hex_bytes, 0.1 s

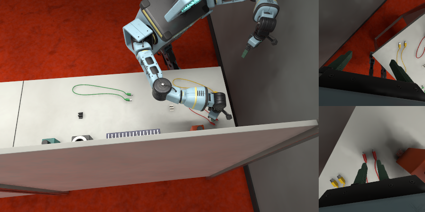R 367 1267 475, 12 99 -8, -57 1 -82, 28. L 565 1068 826, 0 100 0, -75 0 -67, 110. Base. Camera 1341, 2 92 40, 100 -3 0

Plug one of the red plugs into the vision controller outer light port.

84A82B852800800800BEC800800800800800800000800800800
